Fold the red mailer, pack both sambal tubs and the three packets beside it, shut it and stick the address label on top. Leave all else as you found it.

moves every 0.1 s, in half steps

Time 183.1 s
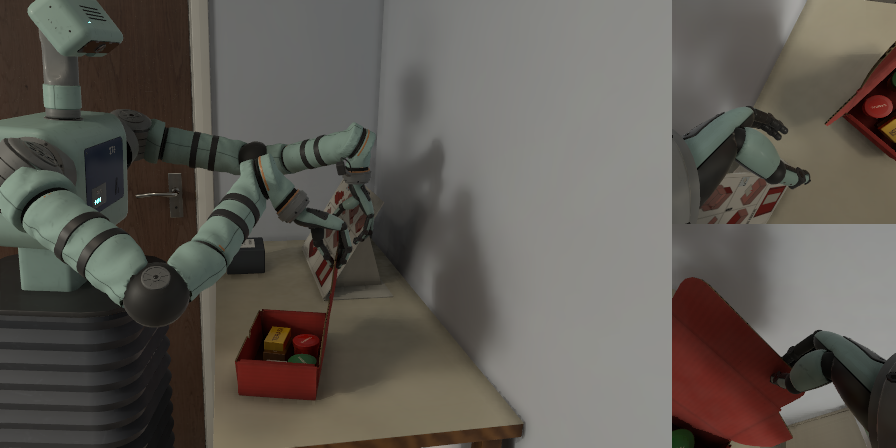C517 R504592491524597499597476494000t513534604i518543605m505544605e440584433 L508597558444583504417444505058t513496605i518426606m503425605e450564594

R486498500496500460500t504531482i497479488m500488493
R482500502496500452500t504530483
R482502502496500450500m498487493
R478502502498500454500
R474504504498498458500
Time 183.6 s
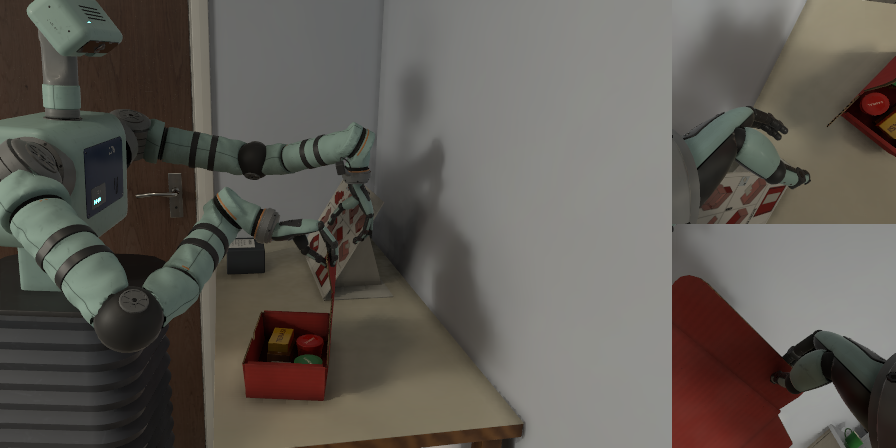C517 R500592492561579497579439495000t513534604i518543605m505544606e432592427 L508597558444583504417444505058t513496605i518426606m503425605e450564594

R470508504496500456500e472518480
R466512504496500452500e472518482
R466520502496500450500e470522486
R468528502496500450500e472524492
R472536502496500452500
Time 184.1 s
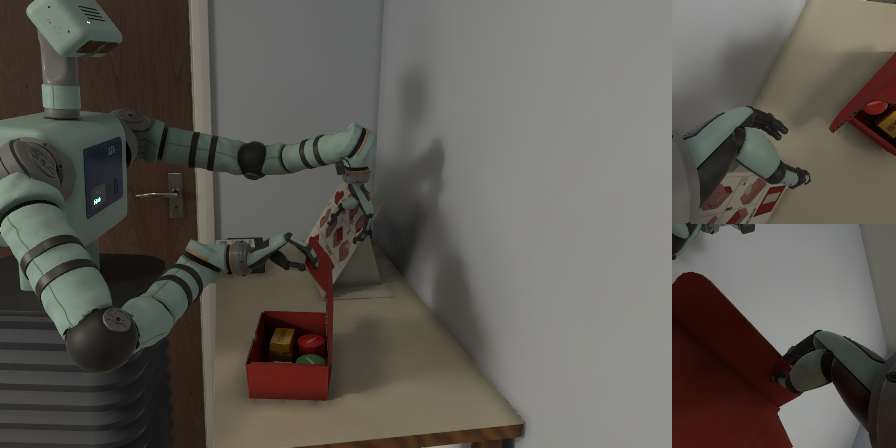C517 R492595492589544495544410497000t513535603i518544605m505545606e424597423 L508597558444583504417444505058t513496605i518426606m503425605e450564594

R480544502496500454500 L498498494
R488546502496500456500t505528484i497477488m500485491 L496498460
R494546502496498462500 L494500424
R498544502496498474500e496516520 L494500406
R502536500498500486500 L492498404
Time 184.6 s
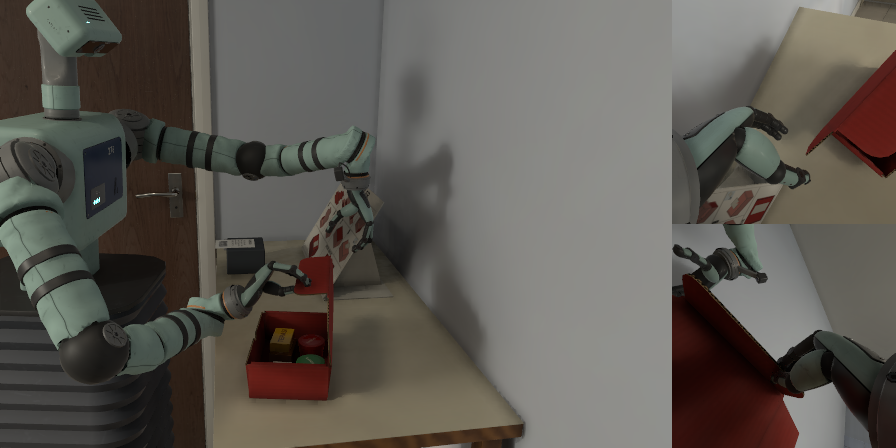C517 R490604492599513495513401500000t513534604i518543606m502544605e419604426 L507597544444583504418444505058t513496605i518426606m503425605e452563584

R502524500500500494500t506530482m502487492 L490496404
L490500406
L480516416
Rt504529484m501484492 L470536434
L466542466
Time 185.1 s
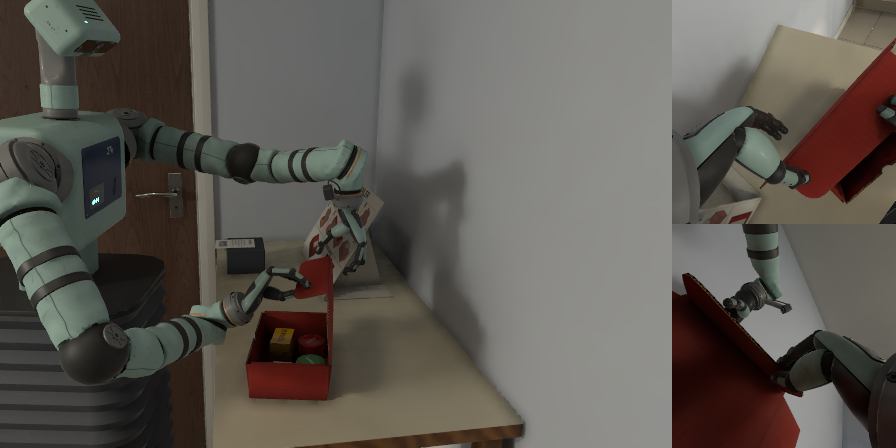C517 R489606492600507495507400499000t514534604i518545606m504546606e419605428 L503601520444583504417444505058t513496605i518426606m503425605e451561566

L470538494
L482526506
L492512506
hold
hold
L500498502
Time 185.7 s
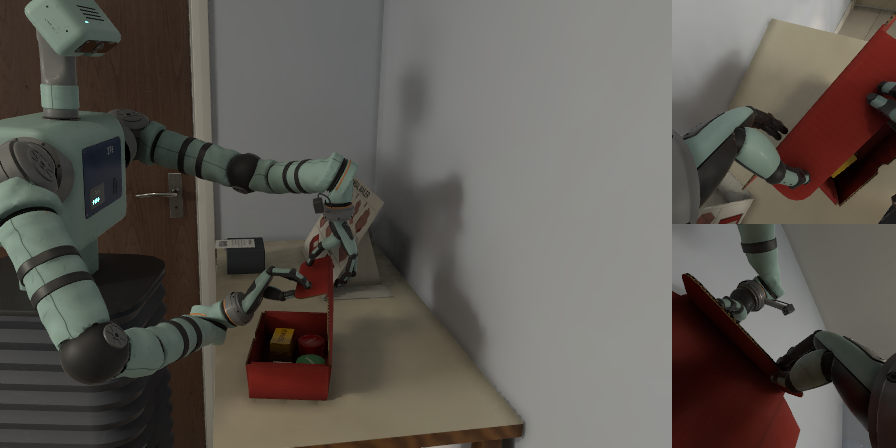C517 R490606492600507495507400499000t514534604i518545606m504546606e419605428 L498608519444583504417444505058t513496605i518426606m503425605e450568570

hold
Ri497476486m500484490
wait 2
R502508502 L502498504
hold
L500498502
hold
Lt499500500
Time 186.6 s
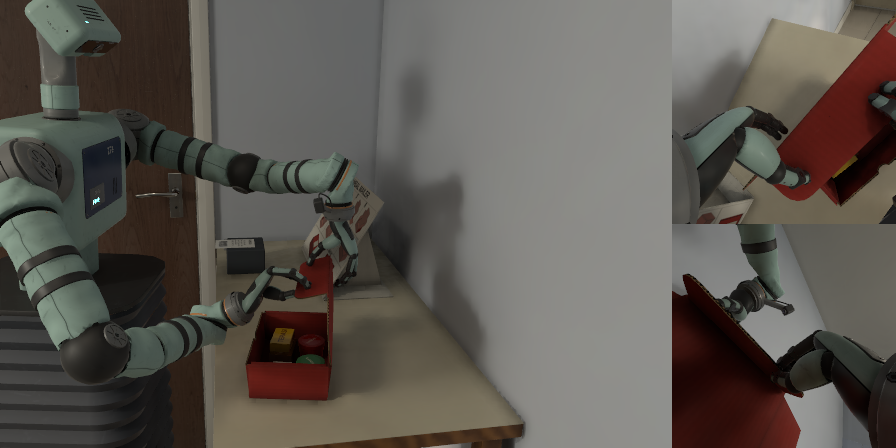C517 R490606492600507495507400500000t514534604i518544606m504546606e419605428 L498608519444583504417444505058t513496605i518426606m503425605e450568570

Re484516504
R502508502e454540512
Re430556522
Rt504530482m501486493e422558532
Re420556544
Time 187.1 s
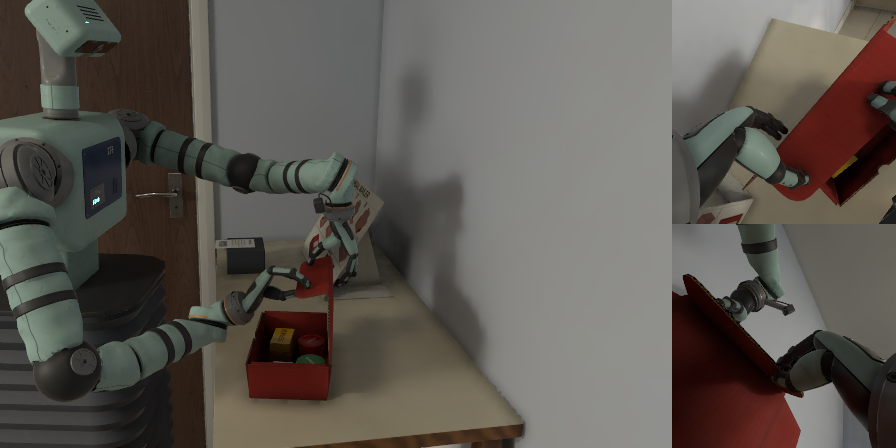C517 R490605493600508495508400500000t513534604i518544606m502546606e406615432 L498608519444583504417444505058t512496604i518426606m503425605e450568570

Re420552554
Re422546564 Lt501499500
R502508500e426540574
Re446524558
R502510500
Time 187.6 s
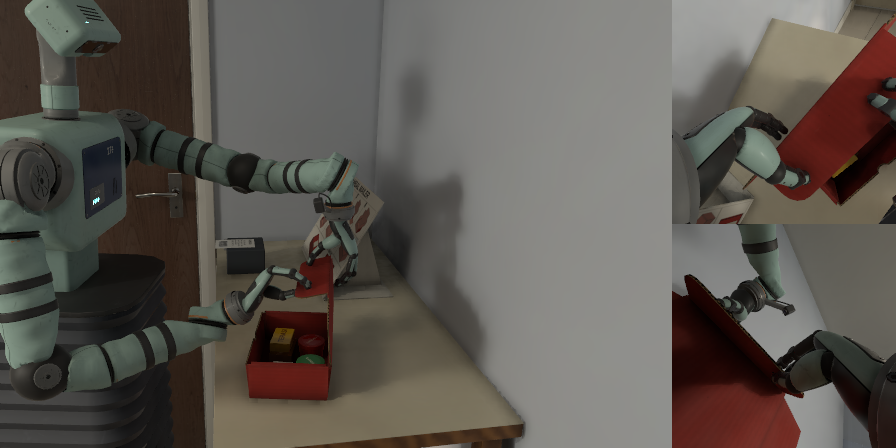C517 R490605493600508495508400500000t512534604i518544606m501546606e388626447 L498607520444583504417444505058t513496604i518426606m503425605e450568570

hold
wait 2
Rt503521490i498484493m503489495 Li500503500m500504500
Rt501505498i500496499m501498499 Li500504500m500505500
Rt500499500i499501500m500501500
Rt499499500i499501500m499501500 Li500504500m500505500
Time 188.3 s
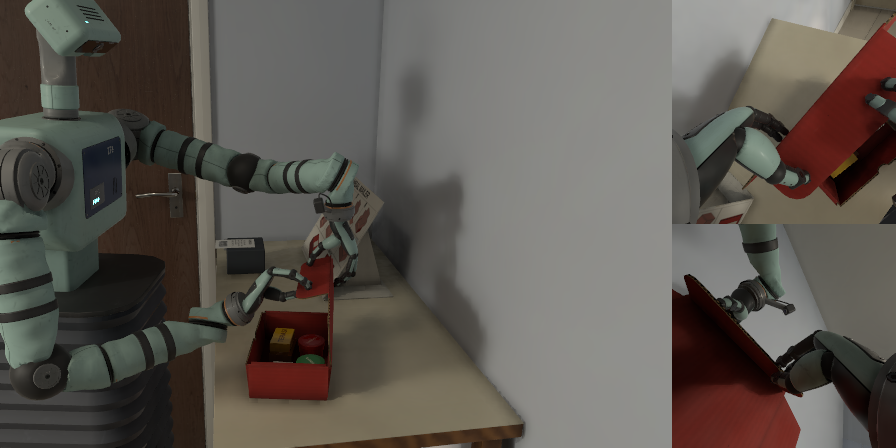C517 R490606492600508495508400500001t513533604i519547607m501548607e387626447 L499608519444583504417444505054t513496604i518429606m503429605e450568570

Rt499498500i499500499m499501499 Li500504500m500505500
Rt500497500i500500499m500501499 Lt500498500i500501500m500501500
Rt500493500i499506499m501507499 Lt500487499i500506499m500503499
Rt500488501i499512499m502511499 Lt500497500i500502500m500501500
Rt500483501i499517497m502515498 Lt500495500i500503500m500502500
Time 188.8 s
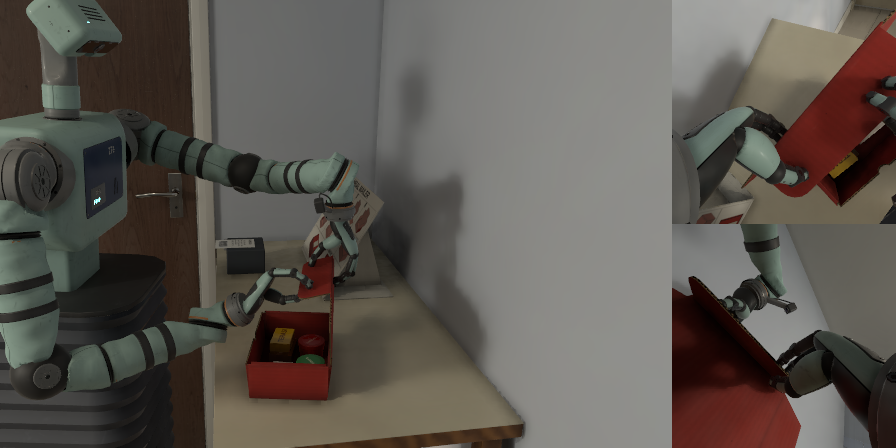C517 R490607493599510495510400500011t512529604i518552606m500553606e387626448 L499608520444583504417444505047t513493604i518433605m503433605e450568570

R498498500t500483501i500515499m502514499 Lt500494500i500504500m500502500
Rt500489500i500509500m502509500 Lt500492500i500505499m500503499
Ri500503501
Rm501501500
Ri500499500
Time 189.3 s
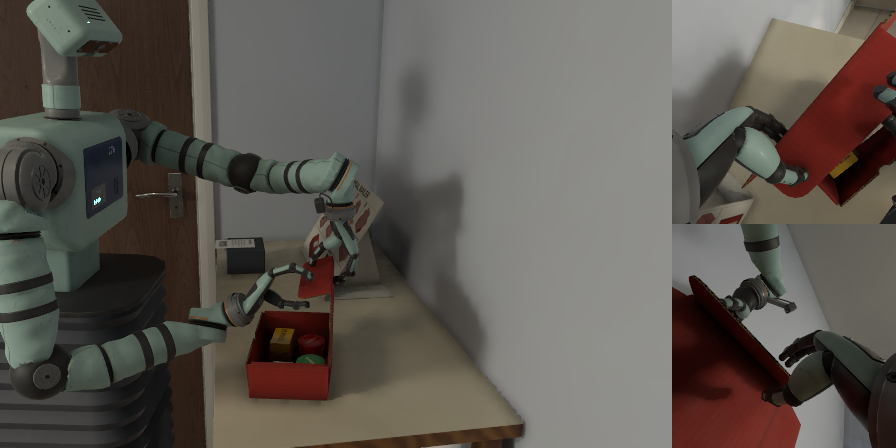C517 R490607492599510495510401499044t512512605i517568605m503568605e387626448 L499608520444583504417444505046t513493604i518434605m503434605e450568570

R492496500500500504500 L498498502500498496500
R470488502500496514500 L498498504500492486500
R450482504502494524500 L498500506498488474500
R440480506502492526500 L502504506498492466500t501493500e492536538
R448482508500492522500 L508508504498498462500m500501500
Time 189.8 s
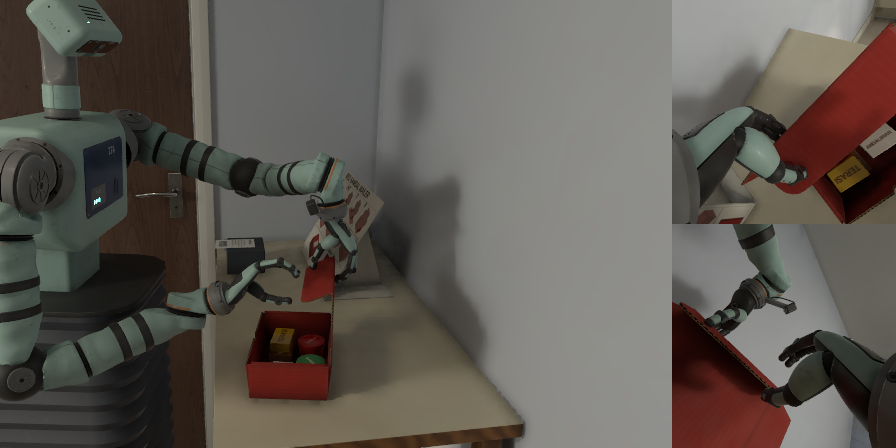C517 R483605493597523498523403499044t512511605i517568605m503568605e375627448 L500608520456590501410456500042t512491604i518436605m503436604e449572576

R472490504500496512500 L512510500498500462500
R494496500 L514510500500500462500
L516510500500500464500
L512506500500500470500t500494499i500504500m500503500
L504502500500500482500
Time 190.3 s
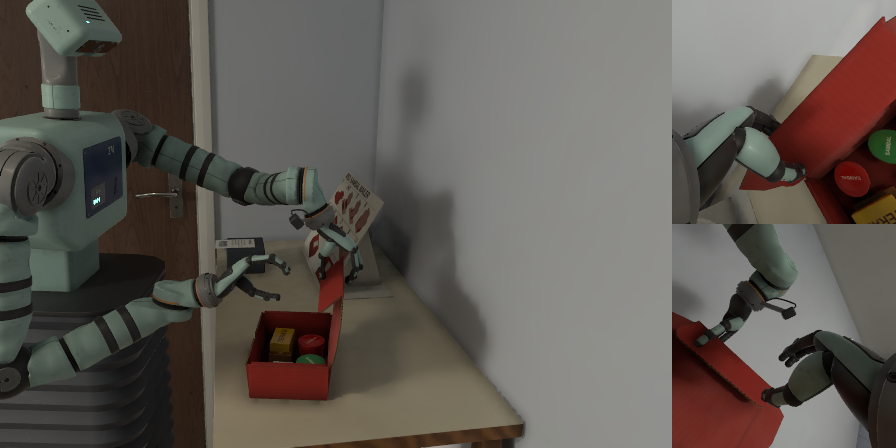C517 R478604493595531500531405500044t512511605i517568605m503568605e371627448 L505611520490599501401490500038t513487604i518438605m503437604e447578582

Lt500494499m500504500
Lt500495500i500503500m500503500
hold
Lt501499500i500499500m500499500
Lt500502501i500495501m500495501
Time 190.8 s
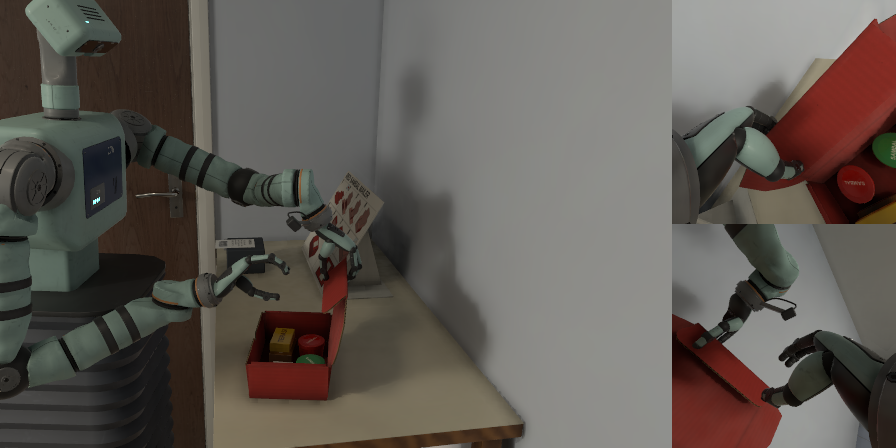C517 R478604493595531500531405500044t512511605i517568605m503568605e371627448 L505611520493600501400493500029t512483604i518442605m503441604e447579583

Lt500504501i500493501m500493501
hold
hold
Lt501501500i500498500
hold
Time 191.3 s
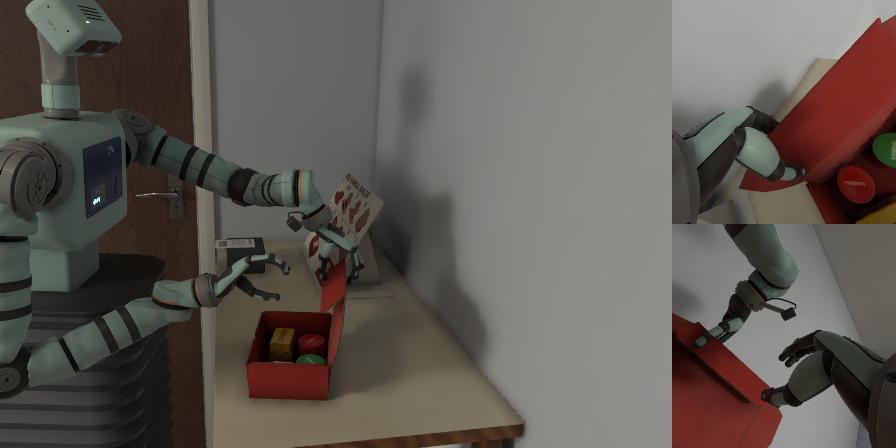C517 R478604493595531500531405500044t512511605i517568605m503568605e371627448 L505611520493600501400493500041t512488605i518435606m503434605e447579583

R502498494504498506500t500501500 L498494502500500508500t501502500i500497500m500497500
R514498472518494520500t501506500i500496500m500498500 L500476502500500534500t501504500i500496500m500496500
R524498454530488532500t500502500i500498500 L504456510500500550500t500499500i500501500m500501500
R528496446534486538500t501507499i500496500m500498500 L512442536496498536500t500496499i500502500m500502500
R528496446534486540500t500499500i501500500 L514446560486494514500t500494499
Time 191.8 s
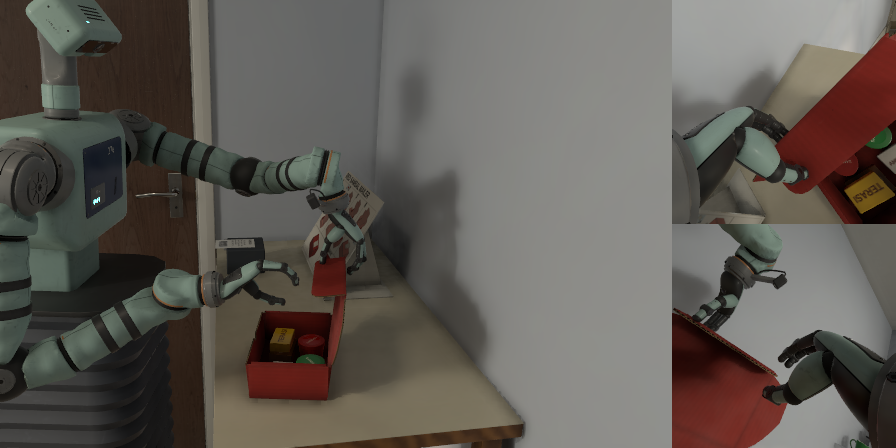C517 R483605485586549514551415486038t513515605i517565605m503566605e373626444 L505603523466594499406466499044t513490605i518434606m503433605e450570579

R526496450534484540500t500498500e554470408 L504474570470488494500
R526496450536484540500i500501500e554460404 L492500570456482482500t499499500
R526494450536486540500e552450408 L486512568450478480500
R528496448534486540500e550438408 L484516566450478480500
R530498446534486540500 L482520564450478480500
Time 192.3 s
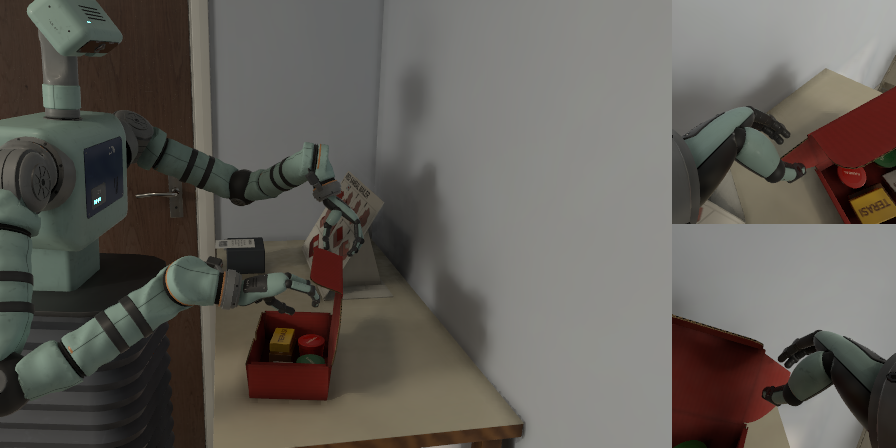C517 R490605471559567544580447473040t513513604i518565605m503566605e388614419 L505602540483589459402479495040t513487604i518435606m503434605e439586605

R530500444534486540500 L480522562448478478500
R528498444536484540500 L480522562448478478500
R526498446536484540500 L484526554452478480500
R528500448534486540500 L490536526460482484500
R528504458532488536500 L496538498472488488500
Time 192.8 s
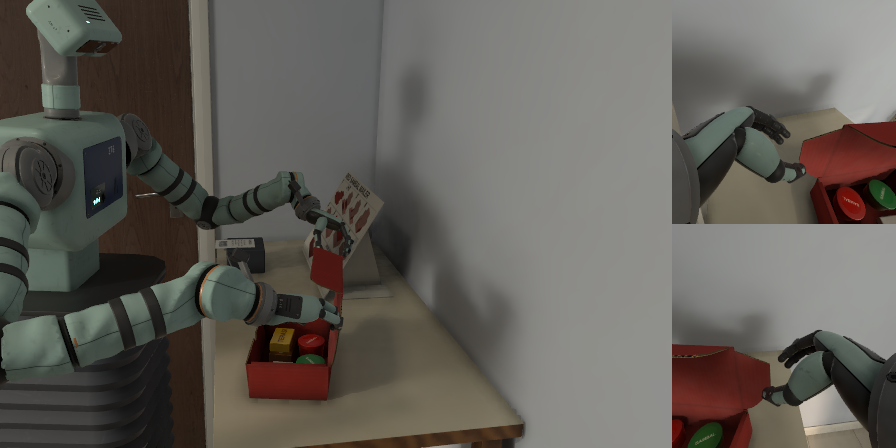C517 R498606458525565572596490476040t513513604i517565605m503566605e399588399 L502608552509564424402492482040t512487604i518435606m503434605e414607616

R524518492522492524500 L498524492486494494500
R518528520512496514500
R508520524506498506500 L498498502498498498500
R502508516502500502500 Le498506492
L496496500500500500500
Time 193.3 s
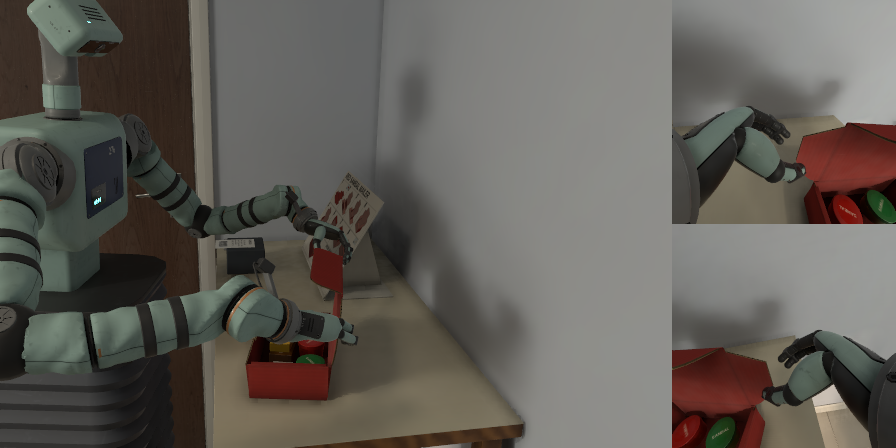C517 R502611459514558580598506479040t513513604i517565605m503566605e405587401 L502611551514558420402494479040t512487604i518435606m503434605e410611613

hold
hold
hold
R498498502 L498498502
hold
R496498504 L496496502
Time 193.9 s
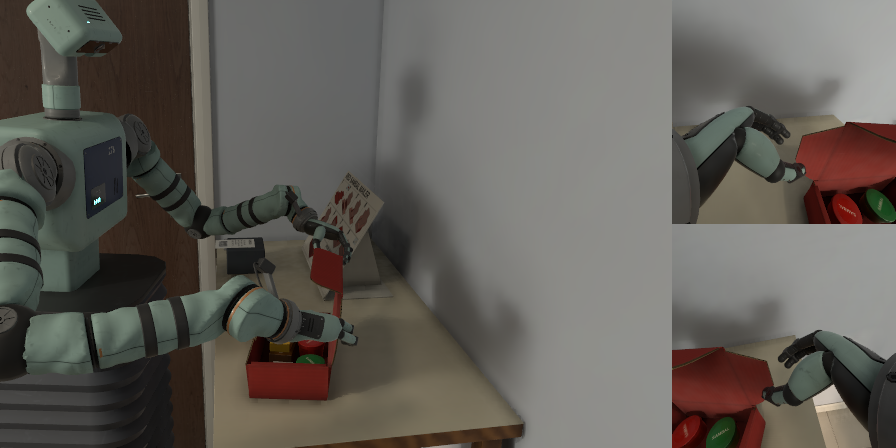C517 R502611459514558580598506479040t513513604i517565605m503566605e405587401 L502612551513559420402494479040t512487604i518435606m503434605e410611613

R496496504
hold
R498496502
hold
R498498502
R504510516500498502500 L502510486
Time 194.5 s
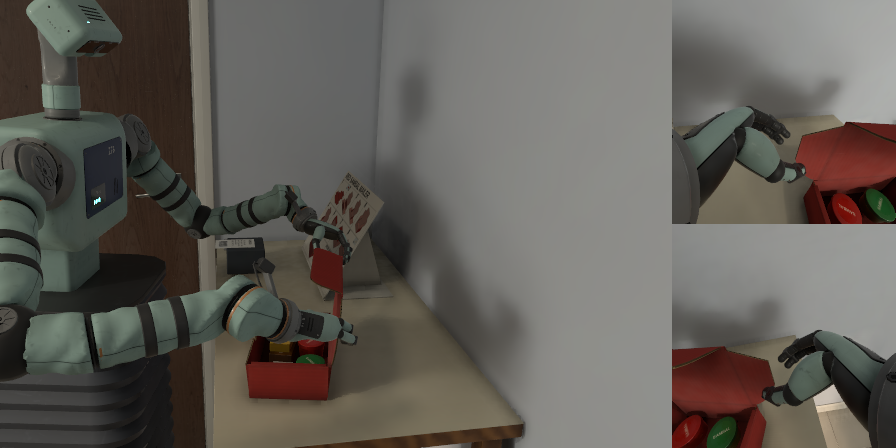C517 R502612460514558580598506479040t513513604i517565605m503566605e405587401 L502612551513559420402494479040t512487604i518435606m503434605e410611613

R512526536500494504500t500501500i500499500m500499500 L508524464500502502500t500499500i500502500m500501500
R514530544500494502500t500505500i500495500m500494500 L510528456t500493500i500506500m500507500
R510526542m500495500 L508524460t500495500m500505500
R504516528t500505500i500495500m500495500 L502516474i500506500m500505500
Rt500505500i500495500m500495500 L498504492500500500500t500497500i500506500m500505500
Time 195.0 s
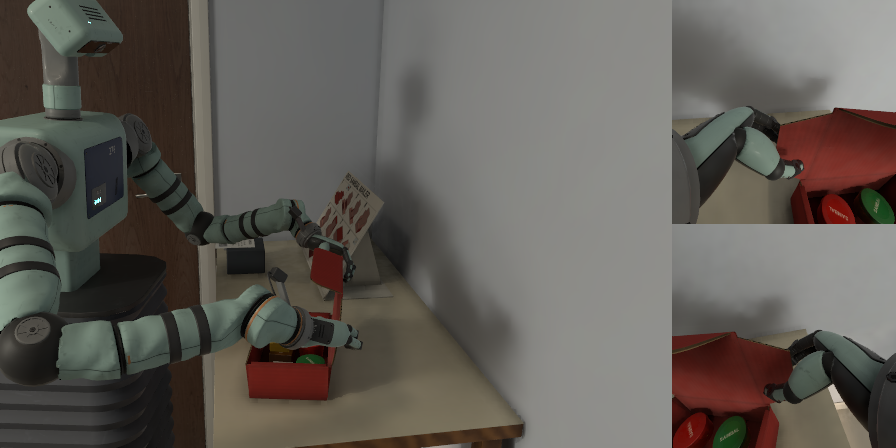C517 R505619469510558581598507483030t513518605i517560605m503560605e410593407 L504619541512559420402493480029t513482604i518441606m503440605e413613605

Rt500504500i500495500 Lt500497500i500506500m500505500
R496496502t500504500i500495500m500495500 L496496502t500496500i500506500m500505500
Rt500504500i500495500m500495500 Lt500496500i500506500m500505500
Rt500505500i500495500m500495500 Lt500496500i500506500m500505500
Ri500495500m500495500 Lt500496500i500507500m500505500
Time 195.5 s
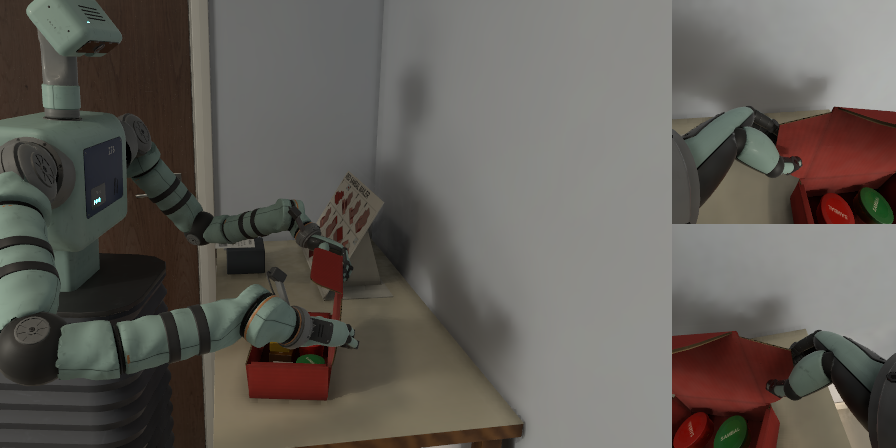C517 R505619469510558581598507482016t513524605i517553605m503553605e410593407 L504618541512559420402493480016t513477604i518450606m503447605e413613605

Rt500505500i500495500m500495500 Lt500496500i500507500m500506500
Rt500505500i500495500m500495500 Lt500496500i500507499m500506500
Rt500505500i500495500m500495500 Lt500496500i500506499m500506500
Rt500505500i500494500m500495500 Lt500496500i500502499m500506500
Rt500505500i500494500m500495500 Lt500495500m500505500
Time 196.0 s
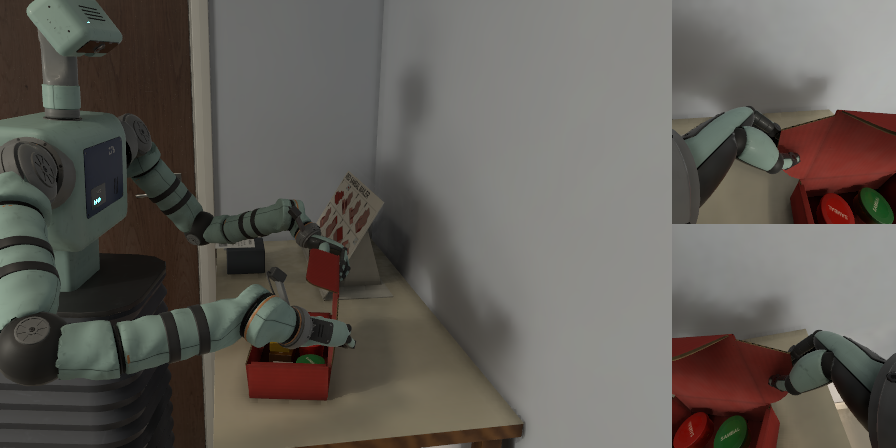C517 R505618469510558581598507482004t513530605i517546606m503547605e410593407 L504618542512559420402493480004t513472604i518457606m503455606e413613605

Rt500505500m500495500 Lt500495500
Rt500508497i500494497m500498498 Lt500495500m500501499
Rt502521491i499487493m501494496 Lt501492497i499505498m501505497
Rt504531482i498480488m501490493 Lt502480491i498513494m501509495
Rt504532481i498480488m501489494 Lt504470483i498521489m501514492
